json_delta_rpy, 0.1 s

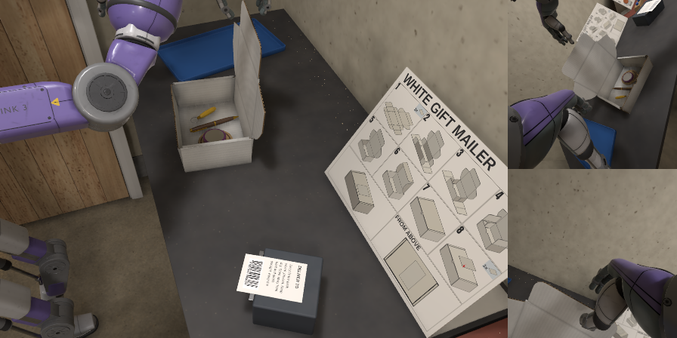R 670 43 1163, 27 9 -96, 96 -16 25, 47, tips 15 16 124, 21 77 125, 4 78 126, -13 78 121. L 448 278 1069, 12 27 -96, -86 50 4, 96, tips 15 12 123, 21 -106 124, 4 -106 125, -13 -107 122. Base. Camera 391 -768 1615, 23 64 -74, 94 -35 0

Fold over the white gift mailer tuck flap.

{"right": {"position": {"x": 0.7, "y": 0.0, "z": -0.1}, "grip": 0.50}}
